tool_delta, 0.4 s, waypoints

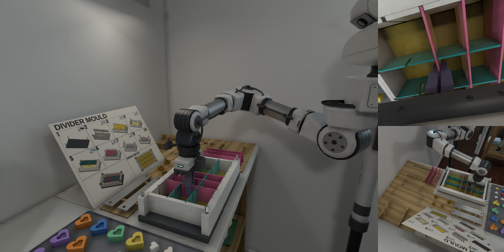R -6 350 579, 0 100 0, 42 0 91, 2. Base. Camera 397, -1 24 97, 100 3 0

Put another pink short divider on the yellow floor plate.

R500500500501500500518 B501500500
